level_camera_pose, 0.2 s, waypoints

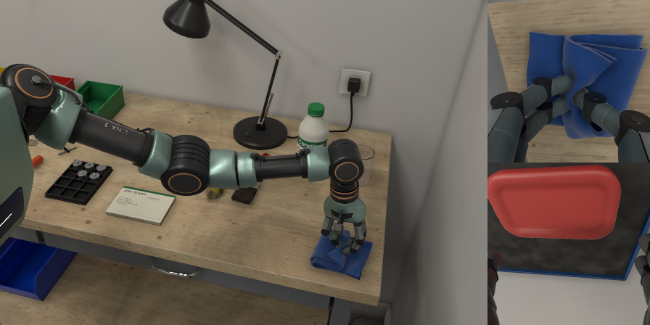R 55 674 142, 29 93 -23, 29 15 95, 126, tips 0 -75 146, 12 74 147, -12 74 147. L 239 835 789, 13 99 -4, -92 14 37, 0, tips 0 11 145, 12 -5 146, -12 -5 146. Camera 877, 1 61 80, 100 -1 0
R514669285529593477529515595126t500500500i500500500m500500500 L560709447513599496408514537000t500500500i500500500m500500500

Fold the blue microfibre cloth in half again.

Lt500490493i500504496m500503496
